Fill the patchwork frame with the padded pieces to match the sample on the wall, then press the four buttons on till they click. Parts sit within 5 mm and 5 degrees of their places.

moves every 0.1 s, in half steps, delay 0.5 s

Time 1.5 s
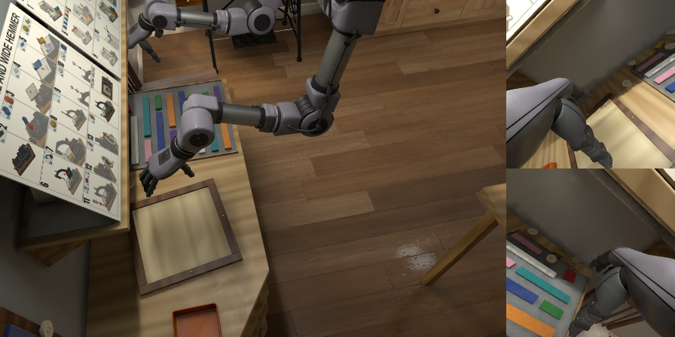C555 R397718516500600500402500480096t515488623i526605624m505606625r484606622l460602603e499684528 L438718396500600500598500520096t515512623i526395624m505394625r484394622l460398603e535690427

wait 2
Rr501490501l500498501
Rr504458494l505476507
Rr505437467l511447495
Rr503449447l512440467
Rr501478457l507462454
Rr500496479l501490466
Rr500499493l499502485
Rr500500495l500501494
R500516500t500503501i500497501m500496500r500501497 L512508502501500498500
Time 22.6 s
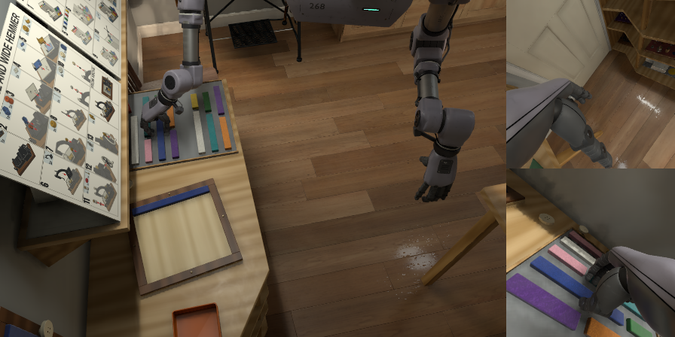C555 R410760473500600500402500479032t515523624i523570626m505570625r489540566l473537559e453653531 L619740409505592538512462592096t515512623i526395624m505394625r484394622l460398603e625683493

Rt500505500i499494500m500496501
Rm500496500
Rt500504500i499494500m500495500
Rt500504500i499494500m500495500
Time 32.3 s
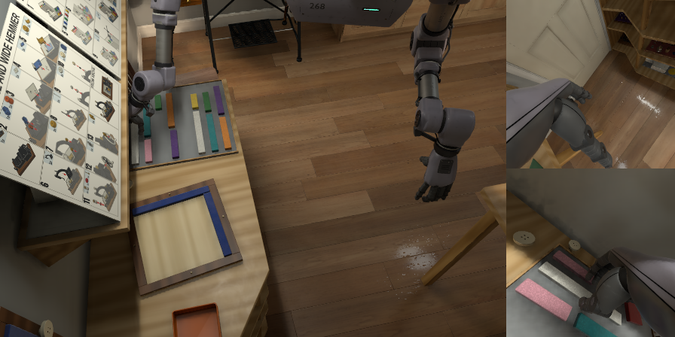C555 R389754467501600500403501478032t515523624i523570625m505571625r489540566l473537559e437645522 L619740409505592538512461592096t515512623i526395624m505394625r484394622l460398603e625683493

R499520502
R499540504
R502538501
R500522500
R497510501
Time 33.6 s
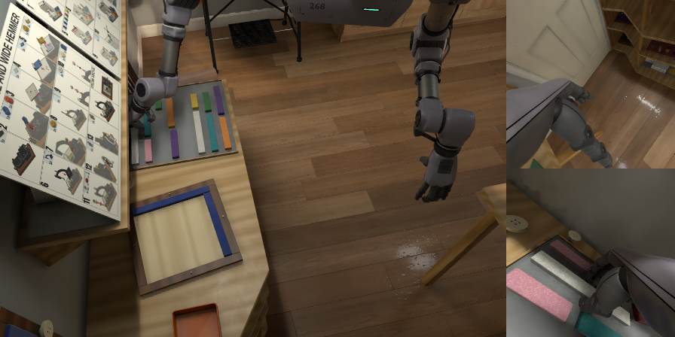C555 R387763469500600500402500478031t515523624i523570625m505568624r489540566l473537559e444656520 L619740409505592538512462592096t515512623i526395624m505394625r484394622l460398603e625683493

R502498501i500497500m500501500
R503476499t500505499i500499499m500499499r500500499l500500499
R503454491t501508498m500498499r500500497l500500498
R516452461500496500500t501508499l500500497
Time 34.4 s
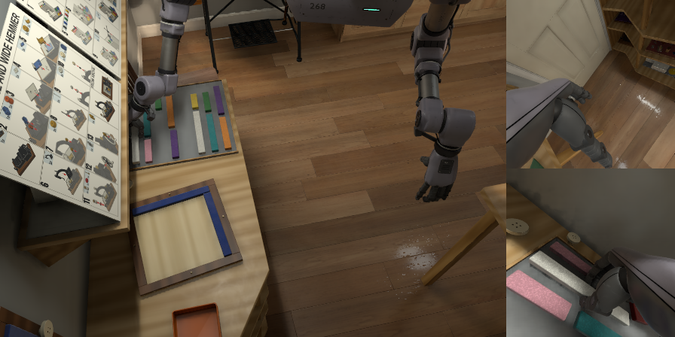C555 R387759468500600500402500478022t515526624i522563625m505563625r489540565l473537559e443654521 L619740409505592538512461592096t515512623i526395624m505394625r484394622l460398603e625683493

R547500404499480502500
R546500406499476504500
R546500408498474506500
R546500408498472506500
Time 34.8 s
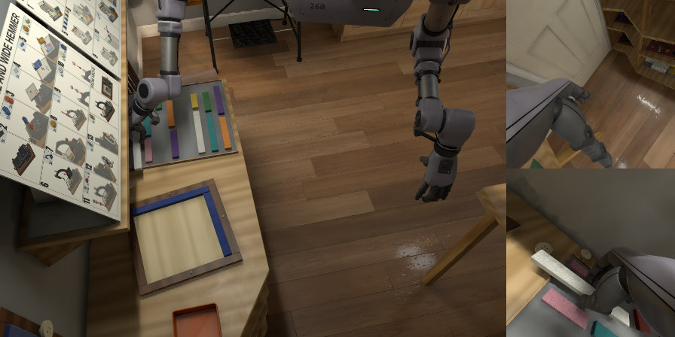C555 R395752453498600500404498473021t515528624i522564626m505564625r489540561l473537556e439651520 L619740409505592538512462592096t515512623i526395624m505394625r484394622l460398603e625683493

R546500406498468506500
R544500412498466506500
R542500417498466506500
R538500422495466507500
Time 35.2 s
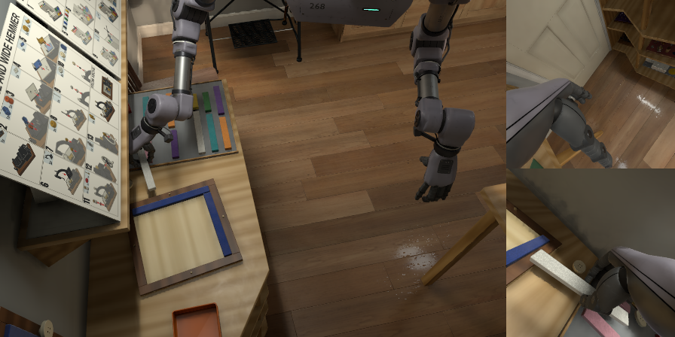C555 R405752433496600500409496458021t515527624i522564625m505564625r488541560l473538555e449666514 L619740409505592538512462592096t515512623i526395624m505394625r484394622l460398603e625683493

R536500428495466507500
R534500434496464505500
R534500434494464504500
R531498437494464504500
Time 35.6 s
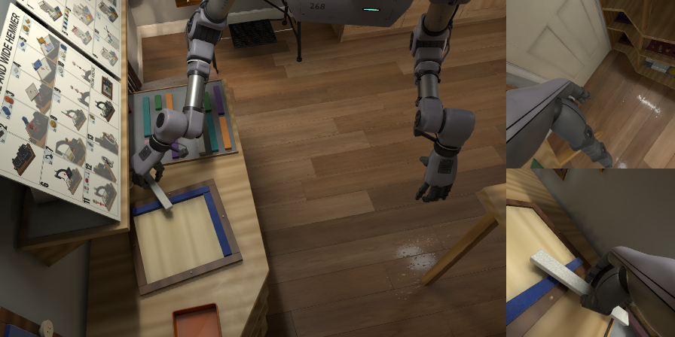C555 R415752413492600497423492437021t515527624i522564625m505564625r488541560l473538555e459678505 L619740409505592538512462592096t515512623i526395624m505394625r484394622l460398603e625683493

R530500441494466504500
R529500442494466504500
R528500444494464504500
R525500447494464504500
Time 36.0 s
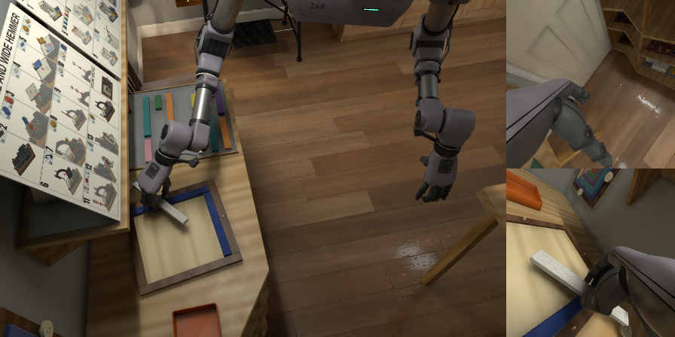C555 R423752397489599492442487419021t515527624i522564625m505564625r488541560l473538555e466684496 L619740409505592538512462592096t515512623i526395624m505394625r484394622l460398603e625683493

R525498447495464502500t502505499m500497499
R524498451495466502500
R521500452493466502500
R521500454493464502500
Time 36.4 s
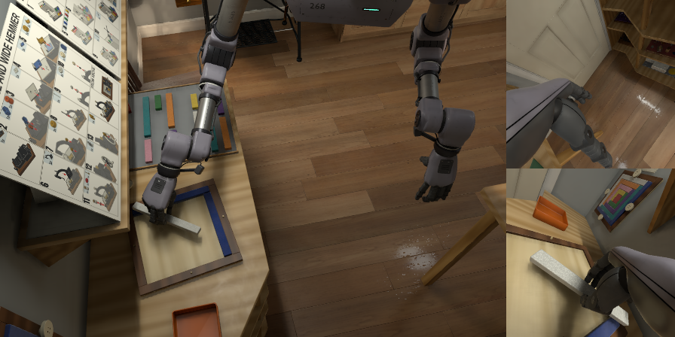C555 R430752383488598484466481408021t515527624i522564625m505564625r488541560l473538555e469688488 L619740409505592538512462592096t515512623i526395624m505394625r484394622l460398603e625683493

R521500454493464502500
R522500457494466500500
R522500457494466500500t499505499
R517502459496468501500
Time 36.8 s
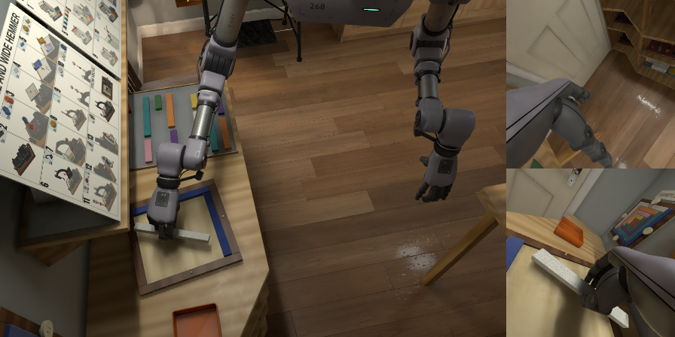C555 R436752372491597477492477403021t516527624i522564625m505563625r488541560l473538555e469689480 L619740409505592538512462592096t515512623i526395624m505394625r484394622l460398603e625683493

R513502469496472501500
R510502478496480499500
R508502484498486499500
R505502491498490499500
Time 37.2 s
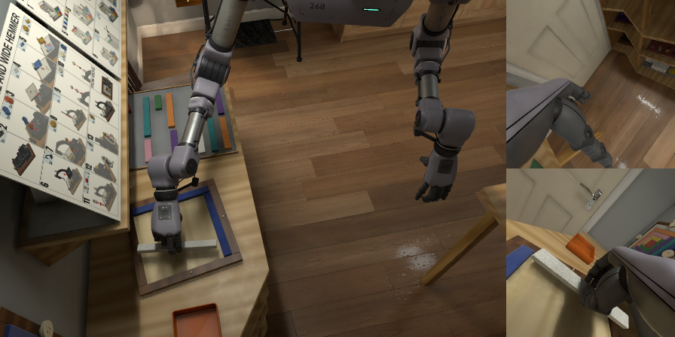C555 R441753361497595470518471406021t516527624i522564625m505563625r488541560l473538555e465688470 L619740409505592538512462592096t515512623i526395624m505394625r484394622l460398603e625683493

R502502494
hold
hold
hold
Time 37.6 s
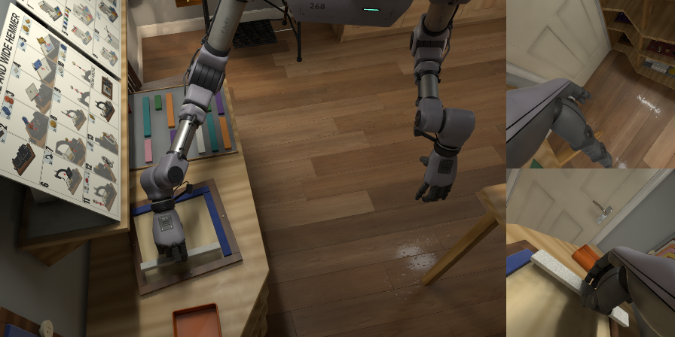C555 R444753354502594467534468412021t515527624i522564625m505563625r488541560l473538555e462686461 L619740409505592538512462592096t515512623i526395624m505394625r484394622l460398603e625683493

R498504499501500504500
R499510497500498506500
R499516497
R501518498
R503518499502502501500
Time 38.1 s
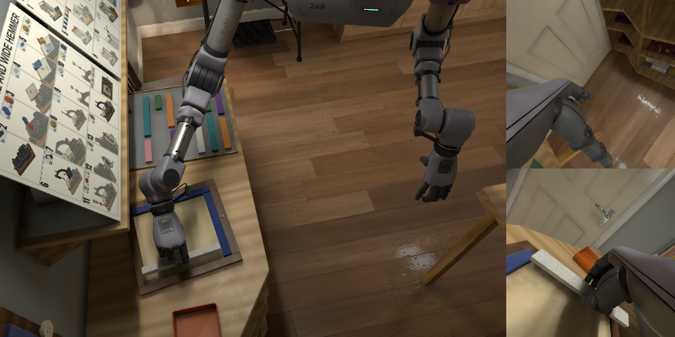C555 R444753353503594466537468413021t515527624i522564625m505563625r488541560l473538555e462685458 L619740409505592538512462592096t515512623i526395624m505394625r484394622l460398603e625683493

R506514500502504501500
R506508500
R506506500501502498500
R503510499503500492500
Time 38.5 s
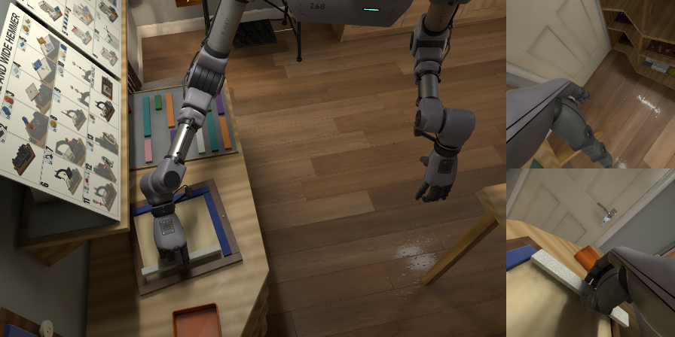C555 R444755353501594466539469413021t515527624i522564625m505563625r488541560l473538555e462685457 L619740409505592538512462592096t515512623i526395624m505394625r484394622l460398603e625683493

R499512497503500491500
R496510499503500491500
R496510499503498492500t501504500i500499500
Rt500501500m500499500
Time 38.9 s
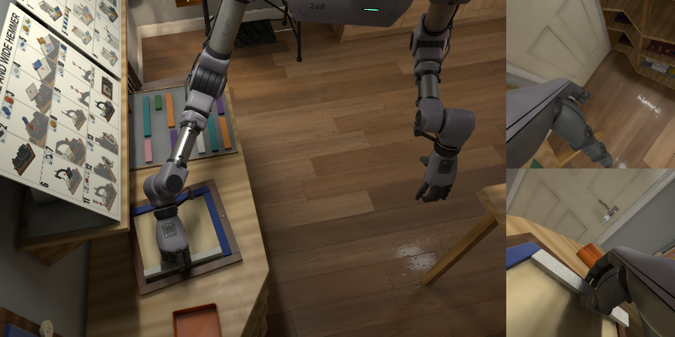C555 R445758353500594467538469413021t515527624i522564625m505563625r488541560l473538555e464685455 L619740409505592538512462592096t515512623i526395624m505394625r484394622l460398603e625683493

R500502500501500498500t500499500i500501500m500501500
hold
Rt500498500i500501500m500501500
Ri500501500m500501500
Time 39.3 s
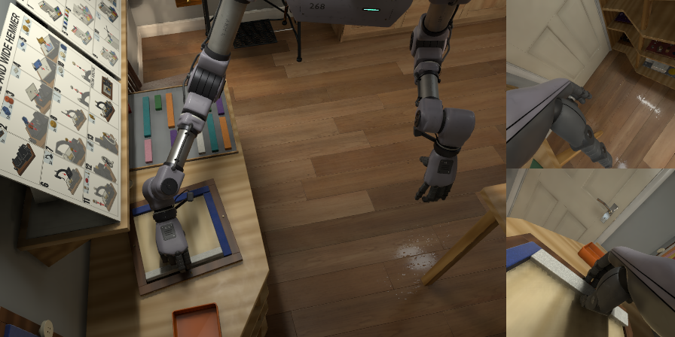C555 R445761353506595469535469412021t515527624i522563625m505563625r488541560l473538555e463684452 L619740409505592538512462592096t515512623i526395624m505394625r484394622l460398603e625683493

Rt500495500i500503500m500503500
Rt500493500i500503500m500504500
Rm500503500
Rt500492501m500501500
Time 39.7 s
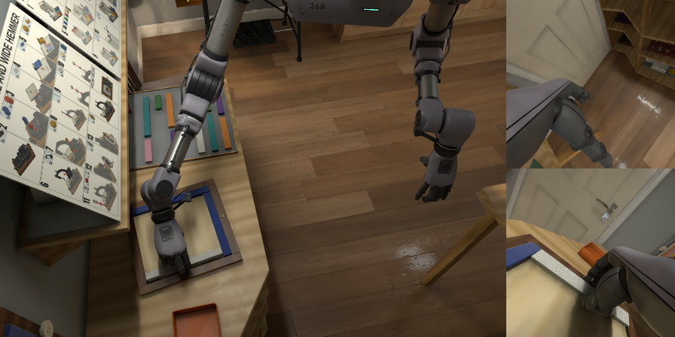C555 R445761352508595470535469412022t515527624i522565625m505565625r488541560l473538555e462683450 L619740409505592538512462592096t515512623i526395624m505394625r484394622l460398603e625683493

R500502500
R503498491t500493501
R507498481t499493501
R509498480
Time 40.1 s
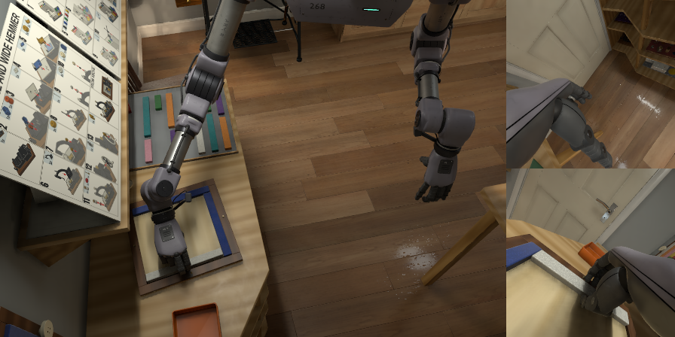C555 R445761352508595470535469412026t515526624i522568625m505567625r488541560l473538555e462683450 L619740409505592538512462592096t515512623i526395624m505394625r484394622l460398603e625683493

hold
R500502506t499500500
R493500521t500502500
R493488521t500502500
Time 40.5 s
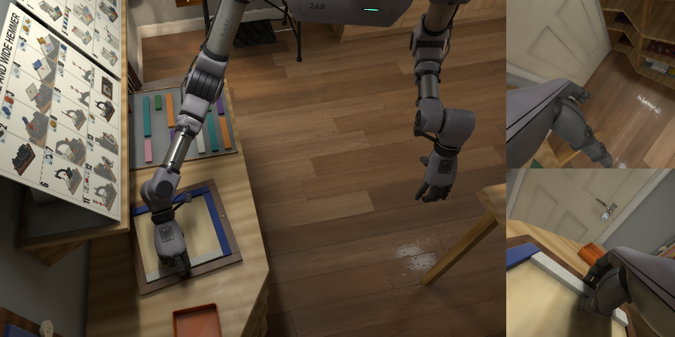C555 R445761351508595470535469412033t515520624i522568625m505569625r488541560l473538555e463683448 L619740409505592538512461592096t515512623i526395624m505394625r484394622l460398603e625683493

R496478511t501503500i500501500m500501500r500500501
R499484502t501504500i500502500r500499503l500499502
R500494500r500499504l500499504
Rm500501500r500499504
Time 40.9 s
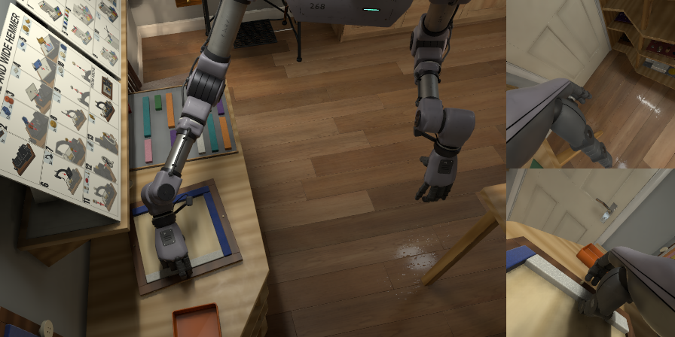C555 R446760349508595470535469412035t514518625i522568625m505569625r488541560l473538555e463683448 L619740409505592538512462592096t515512623i526395624m505394625r484394622l460398603e625683493

Rt500501500r500500503
R499500502r500500502l500500501
R500490511502508501500l500500501
R501480522504516501500
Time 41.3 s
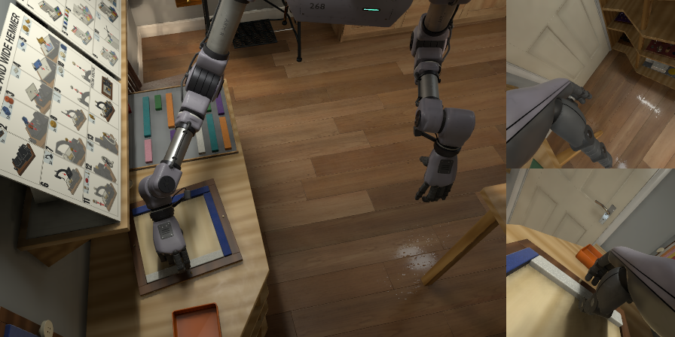C555 R445757352508595470535469412033t515521625i522569626m505569625r489541561l473538555e462684453 L619740409505592538512462592096t515512623i526395624m505394625r484394622l460398603e625683493

R504480536504524499500
R503484544506532500500
R501492549506536500500
R501494549506538502500
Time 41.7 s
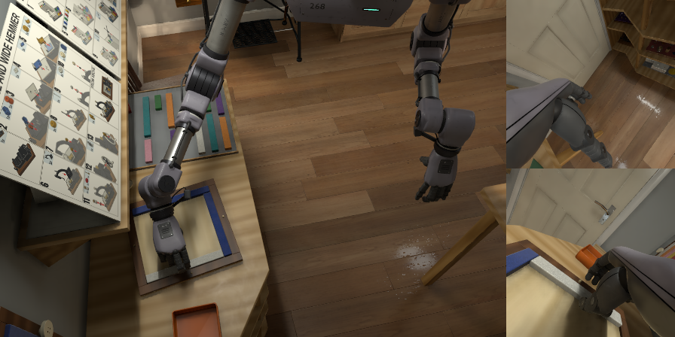C555 R445757353508595470535469411032t515523625i523570626m505570625r489540565l473537559e462684453 L619740409505592538512462592096t515512623i526395624m505394625r484394622l460398603e625683493

R503498552506536500500
R503500552506536500500
R500500553506536500500
R502500554504536499500
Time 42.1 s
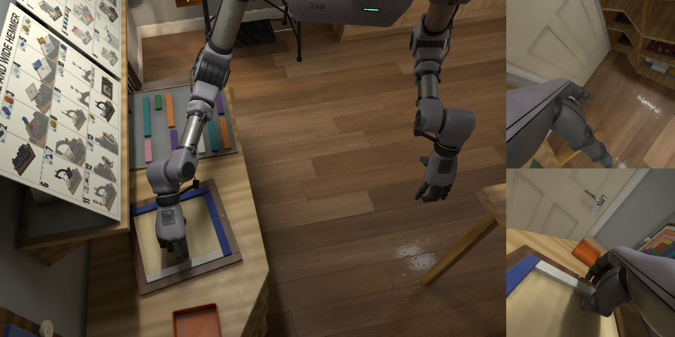C555 R445753361502596473516473405032t515523625i523570626m505570625r489540566l473537559e466688466 L619740409505592538512461592096t515512623i526395624m505394625r484394622l460398603e625683493

R501502556504536499500
R502502558507536498500
R501502562508536496500
R499502561506534496500
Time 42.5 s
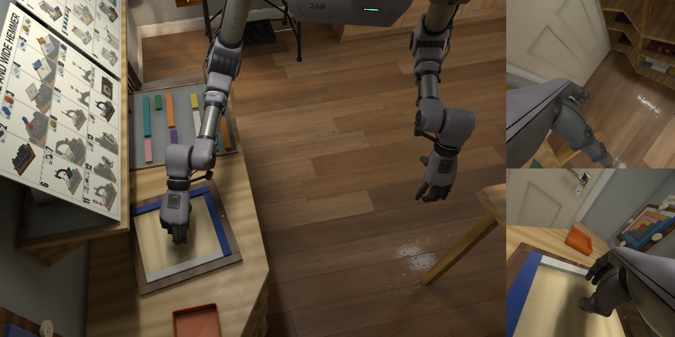C555 R445752373495597478489478403032t515523625i523570626m505570625r489540566l473537559e473690479 L619740409505592538512461592096t515512623i526395624m505394625r484394622l460398603e625683493

R500502566505536498500
R499502568505536498500
R500500570506536496500
R499500574506536496500
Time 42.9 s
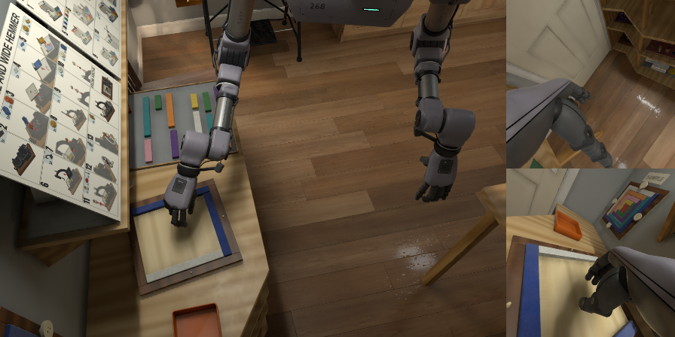C555 R445752385492598484463482409032t515523625i523570626m505570625r489540566l473537559e480690490 L619740409505592538512461592096t515512623i526395624m505394625r484394622l460398603e625683493

R499502578504534495500
R499502585504534495500
R499500593505536493500
R500500596505534493500
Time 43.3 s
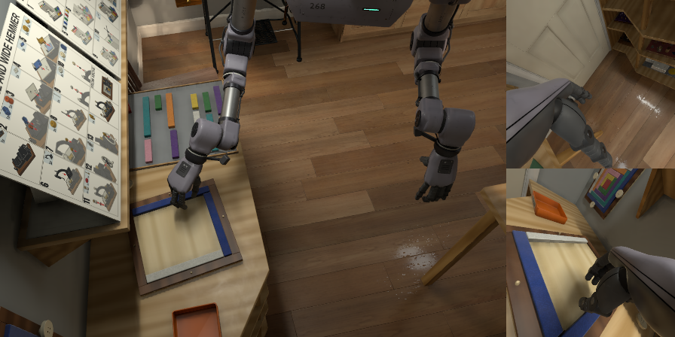C555 R445752403491599491436488424032t515523625i523570626m505570625r489540566l473537559e485687502 L619740409505592538512461592096t515512623i526395624m505394625r484394622l460398603e625683493

R500502600504532495500
R499502604501530496500
R500500606501528496500
R498500606502524494500
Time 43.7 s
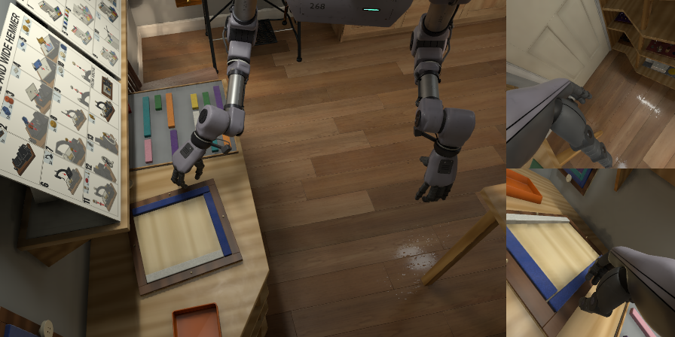C555 R445752419493600496420492441032t515523625i523570626m505570625r489540566l473537559e487684510 L619740409505592538512461592096t515512623i526395624m505394625r484394622l460398603e625683493

R499502604501520496500
R500502602501516498500
R500504594501512498500
R500506583501508498500
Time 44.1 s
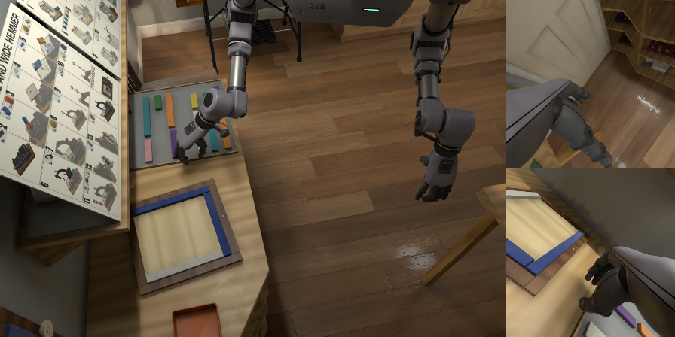C555 R445752442497600498408496462032t515523625i523570626m505570625r489540566l473537559e487676524 L619740409505592538512461592096t515512623i526395624m505394625r484394622l460398603e625683493

R499510561503504499500
R500512540503502499500
R501512522
R499508508
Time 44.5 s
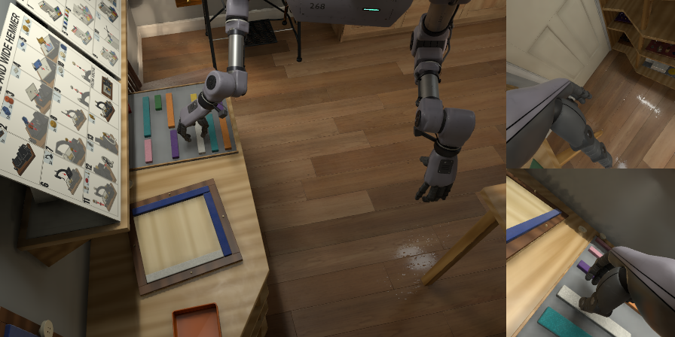C555 R445752464499600499403499475032t515523625i523570626m505570625r489540566l473537559e484663537 L619740409505592538512461592096t515512623i526395624m505394625r484394622l460398603e625683493

R499504502
hold
hold
R502522501
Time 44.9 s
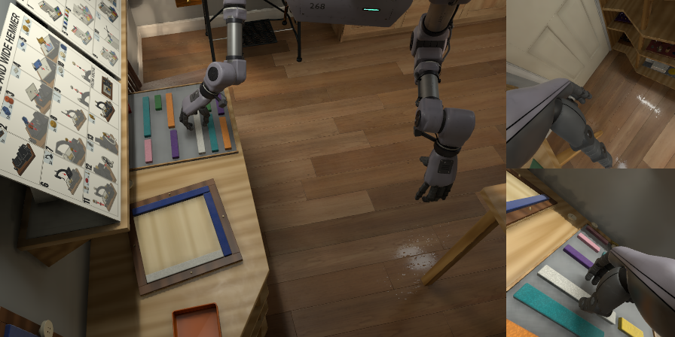C555 R445755476500600500402500478032t515523625i523570626m505570625r489540566l473537559e482655543 L619740409505592538512461592096t515512623i526395624m505394625r484394622l460398603e625683493

R502542501
R502536501
R498522499
R497510501
hold
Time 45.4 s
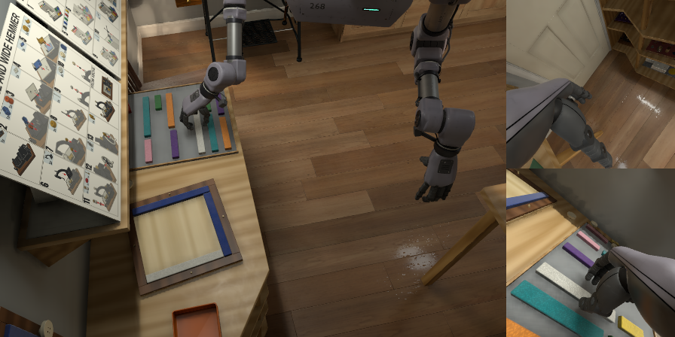C555 R444755477500600500402500478032t515523625i523570626m505570625r489540566l473537559e482655543 L619740409505592538512462592096t515512623i526395624m505394625r484394622l460398603e625683493

hold
Rt500503500i500498500m500498500
Rt500506500i499494500m500495500
Rm500495500
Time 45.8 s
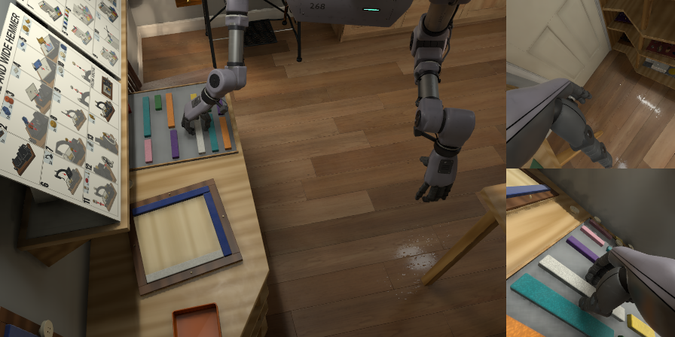C555 R445763477500600500402500478032t515523625i523570626m505570625r489540566l473537559e484659540 L619740409505592538512462592096t515512623i526395624m505394625r484394622l460398603e625683493

Rt500505500i499494500m500495500
Rt500505500m500495500
Rt500500499i500499500m500497500
Rt501505498i500497499m500498499l500500499
Rt501507498i500496499r500500497l500500498
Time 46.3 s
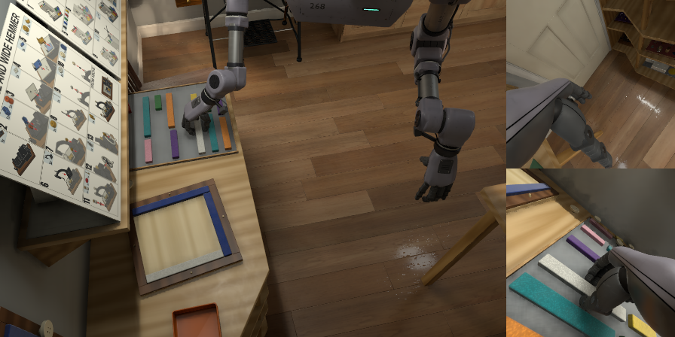C555 R444763477500600500402500478025t515527625i522567626m505567625r489540566l473537559e484659540 L619740409505592538512462592096t515512623i526395624m505394625r484394622l460398603e625683493

R502496501l500500497
R501476498m500498499r500500497
R499458491r500500497l500500498
R488454462499498504500r500501498l500501498
R479458429500496506500
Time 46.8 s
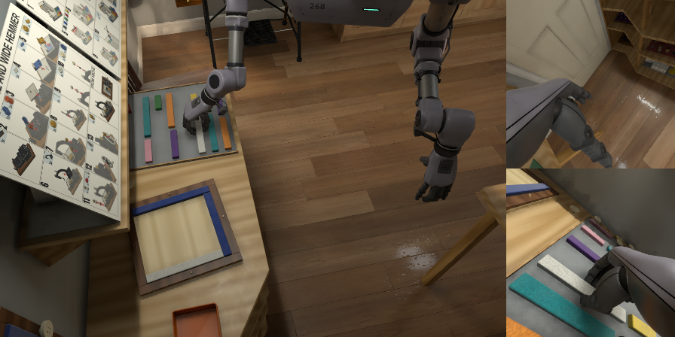C555 R444763477500600500402500478022t515527624i522564626m505564626r489540566l473537559e484659540 L619740409505592538512462592096t515512623i526395624m505394625r484394622l460398603e625683493

R477476411501496509500
R477492405501496509500
R476500402501496509500
R473500403501496509500
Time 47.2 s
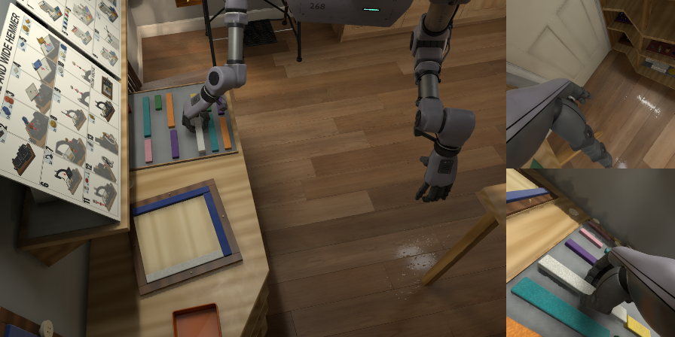C555 R445758476500600500402500478021t515528624i522564626m505564625r489540562l473537556e483657542 L619740409505592538512461592096t515512623i526395624m505394625r484394622l460398603e625683493

R475500404500494511500
R474500406500494511500
R475500404501496509500
R474498401501496509500
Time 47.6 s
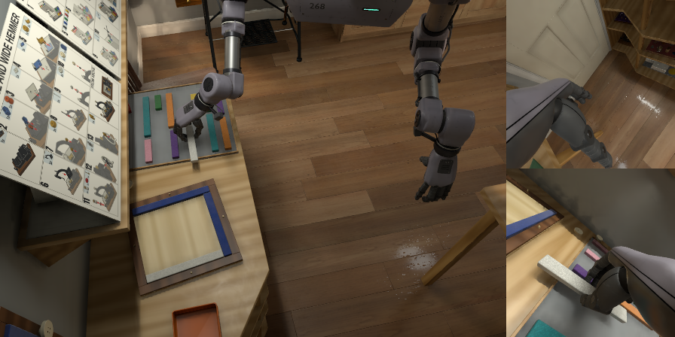C555 R440752458495600500403495475021t515528624i522564626m505564625r488541561l473538555e481665534 L619740409505592538512462592096t515512623i526395624m505394625r484394622l460398603e625683493

R475498404499496510500
R474500406499496510500
R473500403501494509500
R475500404499494508500
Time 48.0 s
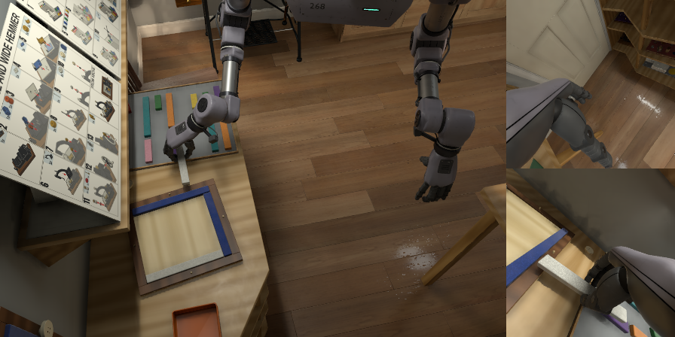C555 R434752437487599501405488472021t515528624i522564626m505564625r488541561l473538555e481678519 L619740409505592538512462592096t515512623i526395624m505394625r484394622l460398603e625683493

R475500404499496510500
R474500406499496510500
R474498406499496508500
R474498406499496508500
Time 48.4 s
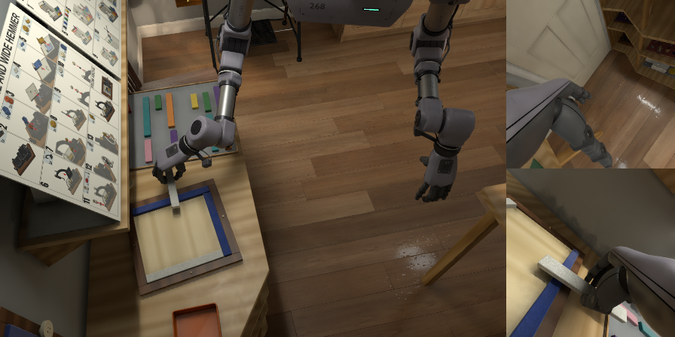C555 R428752416480598500407481469021t515528624i522564626m505564625r488541561l473538555e481688499 L619740409505592538512462592096t515512623i526395624m505394625r484394622l460398603e625683493

R478500413499496508500
R481502427499496508500
R485504446
R491504461499498504500
